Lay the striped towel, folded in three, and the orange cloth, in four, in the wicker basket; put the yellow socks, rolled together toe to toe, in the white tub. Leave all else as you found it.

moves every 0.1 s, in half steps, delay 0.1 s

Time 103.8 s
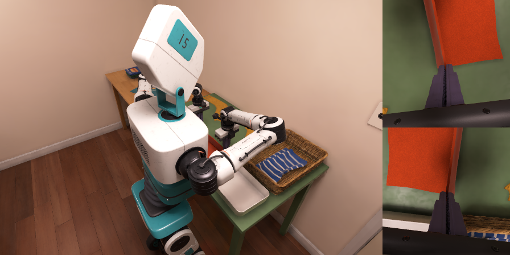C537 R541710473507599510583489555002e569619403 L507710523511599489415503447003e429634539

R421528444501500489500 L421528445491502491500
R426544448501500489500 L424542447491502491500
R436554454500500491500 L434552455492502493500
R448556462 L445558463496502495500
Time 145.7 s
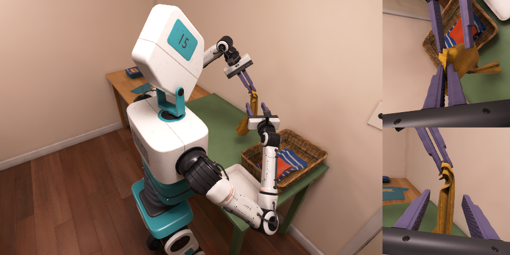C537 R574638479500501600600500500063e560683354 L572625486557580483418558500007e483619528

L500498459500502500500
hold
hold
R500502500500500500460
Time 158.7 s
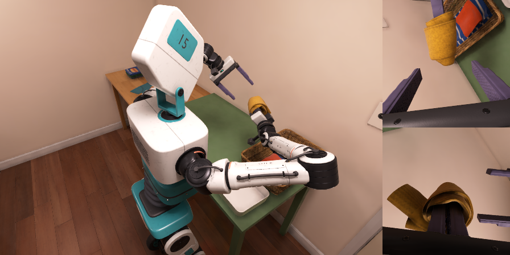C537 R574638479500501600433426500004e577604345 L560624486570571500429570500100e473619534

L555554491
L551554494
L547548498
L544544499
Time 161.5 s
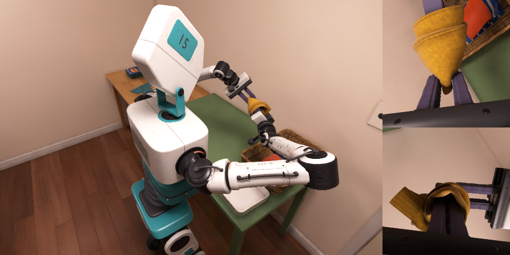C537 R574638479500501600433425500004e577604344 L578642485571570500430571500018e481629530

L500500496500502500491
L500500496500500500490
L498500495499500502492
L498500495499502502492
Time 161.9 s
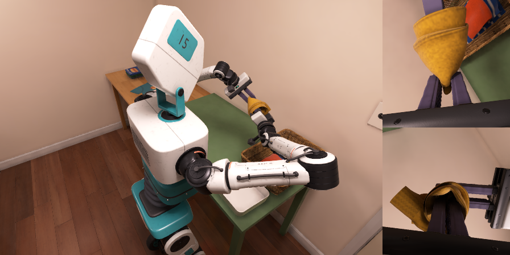C537 R574638479500501600434425500004e577604344 L578642485571570501430571500016e481629530

L500500496500502500492
hold
hold
L499502493499502502493
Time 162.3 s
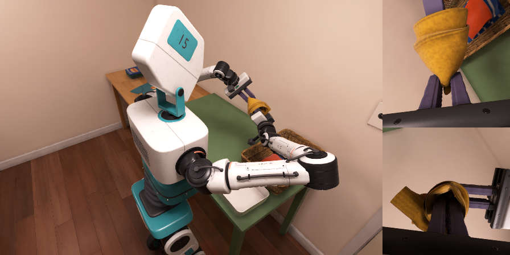C537 R574638479500501600433425500004e577604344 L578642485571570501430571500014e481629530

L498502495499502502493
L498500495500502500493
hold
hold
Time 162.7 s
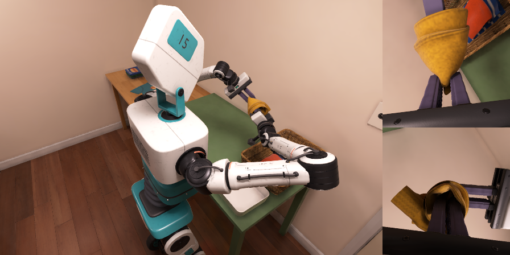C537 R574638479499501600433425500004e577604344 L578642485571570501430571500014e481629530

hold
R501498503501500498514
R501498503501500498505
hold
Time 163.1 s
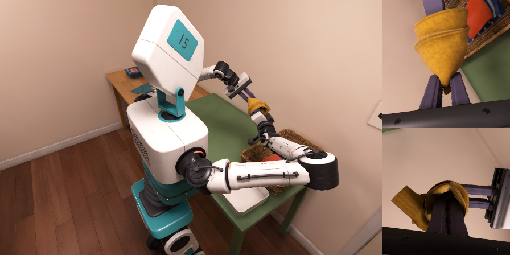C537 R574638479499501600433425500004e577604344 L578642485571570501430571500014e481629530

hold
L498502495499502502494
L498502495499502502494
R500498504500500525500e505518496 L498502495499500502494
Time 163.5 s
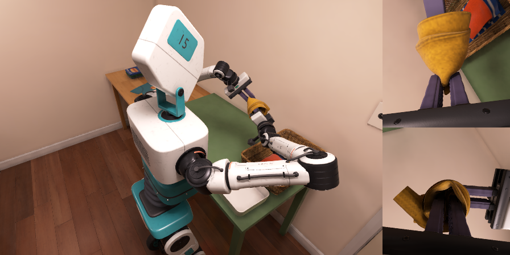C537 R574638479499501600433426500008e577604344 L578642485571570500430571500012e481629530

R500498504501500569500e511548483
R503498499501500573500
R503498490501500539500
R501498482500500512500 L499502497500502500500
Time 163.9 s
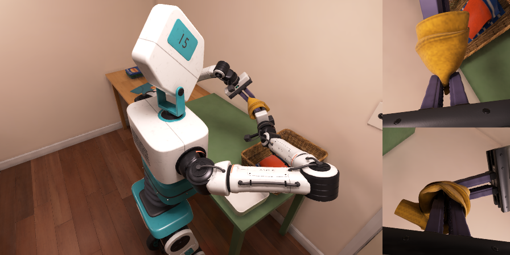C537 R574638478499501600467406500008e579611341 L578642485571571501429571500011e481629530

R500498475 L499502506
R502498471 L500502521
R501500473 L500500537
R500502479 L500498550
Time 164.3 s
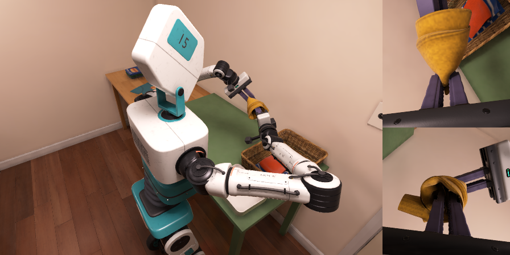C537 R574638473499500600469405500008e577613335 L578642488571571500429571501010e480629531

R500500484 L500500564
R499500490 L500500566
L500500559
L501498539
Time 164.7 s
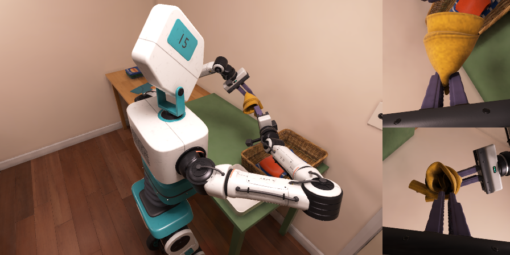C537 R574638470499500600469405500008e576615331 L578642501571571500429571501010e474631534

R500500500 L500500516
hold
L500500500
hold
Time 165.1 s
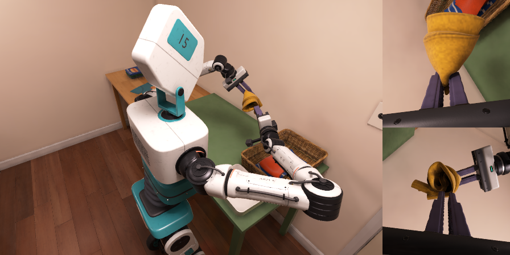C537 R574638470499500600469405500008e576615331 L578642505571571500429571501010e472631535

hold
hold
hold
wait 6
R518500485501506503505 L488514484500508504500
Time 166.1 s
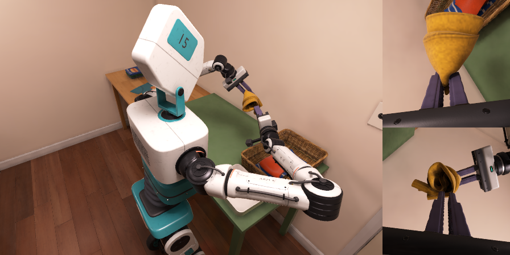C537 R574638470499500600469405500008e576615331 L578642505571571500429571501010e472631535

R537500466500512504513 L473530465501516510500
R556500448501516507500 L463544446503522515500
R568500439501520510521 L456554435503526520500
R574502436501522510500 L454560429502528522500
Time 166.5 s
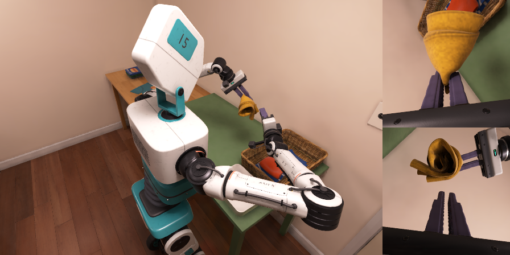C537 R581638463507500600472404502011e573617324 L573648498566575494425566509010e471632535

R575500434501522510508 L456562426504530523500
R575500434503522511500 L460560423505526521500
R574502431503522511500 L464560424504520518500
R571500429501524510500 L469562424505516516500
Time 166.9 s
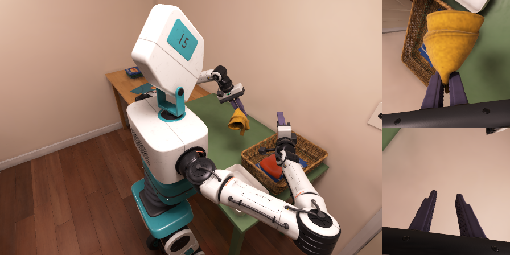C537 R597638449523500597481402505037e566621312 L564661482551584484420554527010e474635533

R565498426501524510500 L472562421508514515500
R559500421504522509500 L475562420508512514500
R557502417504522509505 L478562420507512513500
R555500416504522509500 L478560420506512515500
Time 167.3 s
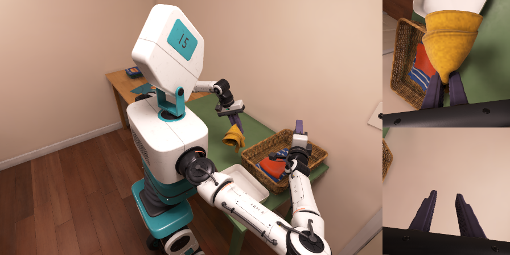C537 R612638432540500592489401505037e557625302 L557675464539590484418543538010e483638528

R551500423504520509500 L475560420506514515500
R533500452503514506500 L475562420507514513500
R510502485 L479562422507512513500
L485564432506510515500
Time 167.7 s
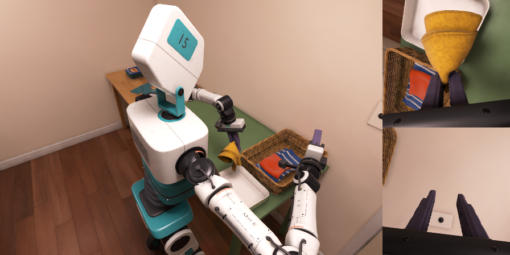C537 R622638417552501585496400503042e548629295 L552689446528595485418532548010e494643519

R500500500 L489568444506510515500
L497574460507506513500
R500500500500500500503 L504578475506502510500
L513576484506500510500
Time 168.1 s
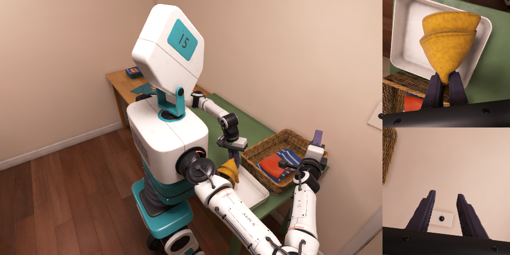C537 R622638417553501585496400503042e548630295 L550704434517598489419521554010e503648507

L519570485507500508500
L525556484506502506500
R500498500500500500494 L528540481503502504500
L531534481501500503500
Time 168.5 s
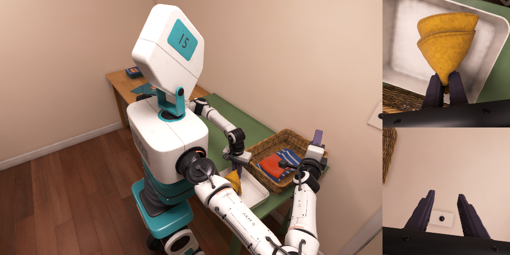C537 R622638417553501585496400503045e548629295 L554720430511599493418512555010e507653498

L532534479503500504500
R499500502500500500504 L532534479
L529530480502500501500
R498500499 L517518489502500501500
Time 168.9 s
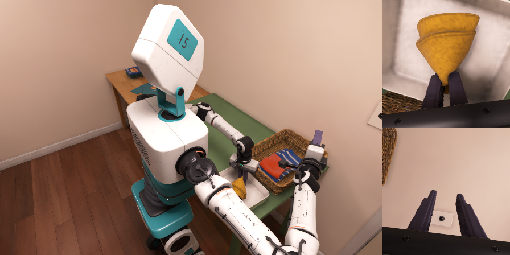C537 R622638417553501585496400503039e548629295 L561727426508600494417509556010e510655489

L505506496
R500500500
hold
hold
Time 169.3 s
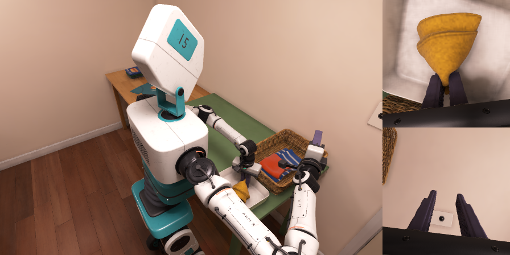C537 R622638417553501585496400503039e548629295 L563730424508600495417509556010e511656486

hold
L500500500500500500525
hold
hold
hold
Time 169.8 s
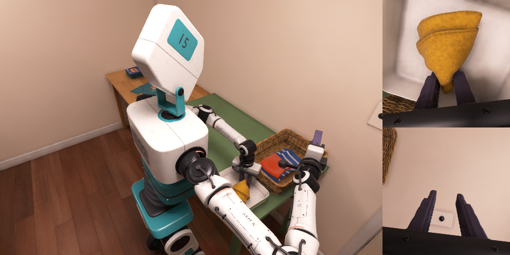C537 R622638417553501585496400503039e548629295 L563730424508600495417509556033e511656486

L500500500502500501535
hold
L500500500500500500500
hold
